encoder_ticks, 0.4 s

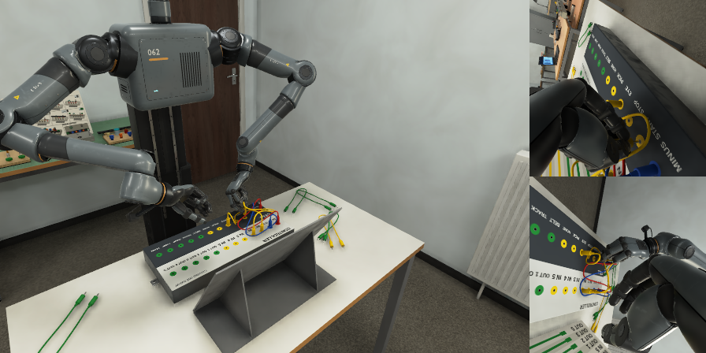R joints 11 63 -46 121 104 -42 -131, 395 -86 222, 51 54 -67, -72 69 0, 24, tips 17 27 123, 25 67 125, 6 67 124, -13 40 67. L joints 47 62 -113 123 150 34 -138, 276 140 96, 50 8 -86, -2 100 8, 0, tips 17 -36 123, 24 -49 123, 6 -57 125, -14 -42 57. Torso joints 899. Base. Camera 1104 -448 763, -68 57 -46, 63 77 2
2173,2767,1530,3427,3226,1570,556,24,17,27,123,25,67,125,6,67,124,-13,40,67,2584,2758,761,3450,3758,2435,483,0,17,-36,123,24,-49,123,6,-57,125,-14,-42,57,899,0,0,2048

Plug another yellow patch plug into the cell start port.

2173,2767,1530,3427,3225,1571,556,24,17,26,123,26,68,124,6,67,124,-13,40,67,2579,2755,762,3445,3752,2435,486,0,17,-44,120,24,-49,123,6,-51,123,-13,-42,57,899,0,0,2048
